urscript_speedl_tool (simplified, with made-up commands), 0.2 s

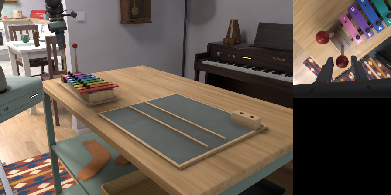R -417 189 1337, 10 100 0, 1 0 -100, 36. Base. Camera 1186, 0 32 95, 100 0 0

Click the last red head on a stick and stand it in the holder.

speedl(in_tool([0.000, 0.000, 0.000, 0.00, 0.00, 0.00]), a=5)
rq_move(171)
set_base([0.000, 0.000, 0.00])
